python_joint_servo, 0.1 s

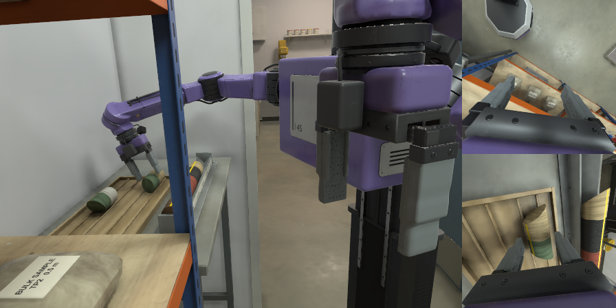R joints 92 68 75 76 -34 -120 -18, 462 -460 61, -35 15 -93, -84 38 38, 62. L joints 135 97 77 126 -1 -163 107, 329 400 270, 0 0 -100, 0 100 0, 94. Torso joints 760. Base. Camera 527 618 403, -30 -91 -27, -94 33 -5
right.servo_j([1.613, 1.182, 1.307, 1.323, -0.593, -2.093, -0.316])
right.gripper.move(0.062)
left.servo_j([2.353, 1.697, 1.336, 2.200, -0.019, -2.851, 1.868])
left.gripper.move(0.094)
torso.move(0.760)
base.move(0.000, 0.000, 0.000)

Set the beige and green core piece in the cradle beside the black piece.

right.servo_j([1.598, 1.193, 1.303, 1.339, -0.619, -2.056, -0.335])
